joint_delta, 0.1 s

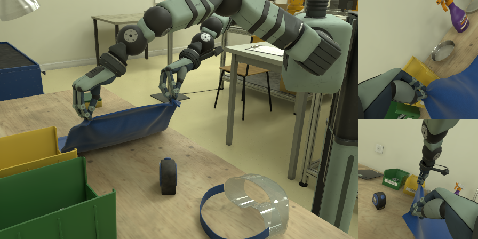R joints 108 -22 78 66 26 10 -22, 448 361 1057, -9 58 -81, 80 53 29, 0, tips 11 39 105, 18 39 104, 2 46 108, -10 43 100. L joints 123 5 -53 67 -26 -15 40, 625 531 1054, 10 9 -99, -73 -67 -13, 0, tips 12 -32 105, 19 -44 106, 2 -41 105, -10 -38 102. Torso joints 727. Camera 276 1267 1363, 16 -91 -38, -98 -18 1

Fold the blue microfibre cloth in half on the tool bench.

R478523477497479475480500t507533482i498484491m502483491r500500500 L472472516517533553513500t505467482i497520490m502508496r500499500
